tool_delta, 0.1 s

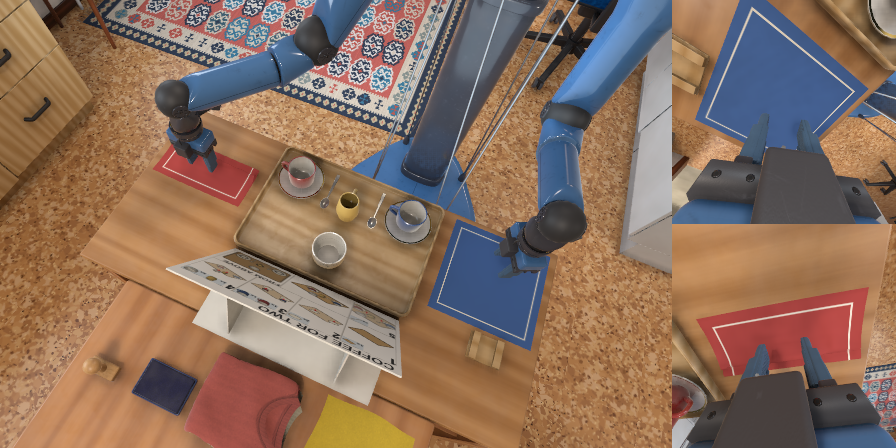R -275 881 568, 2 100 0, -92 2 40, 47. L 440 841 303, 0 100 1, 0 -1 100, 42. Base. Camera 926, 6 91 42, 100 -7 0

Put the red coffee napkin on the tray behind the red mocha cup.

R500500505499501500500 L471482506501500517500 B500500500
